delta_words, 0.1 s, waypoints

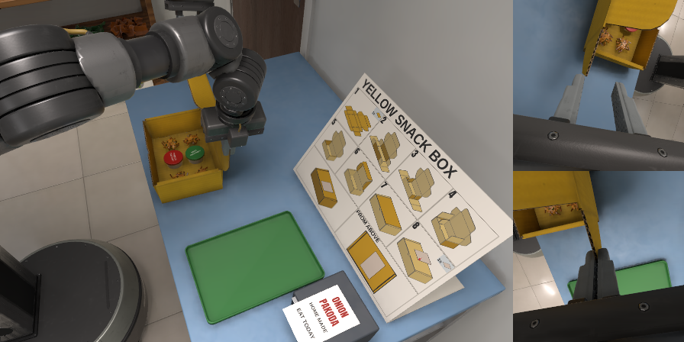R -59 542 511, -16 97 20, 95 9 31, 2. L -167 488 830, -5 92 -40, -90 -21 -38, 34. Base. Camera 1528, 0 77 64, 100 0 0

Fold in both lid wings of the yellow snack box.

R right 0 close 2 L right 6 down 8 near 3 tipaway 7 cw 5 tipright 4 B501500500
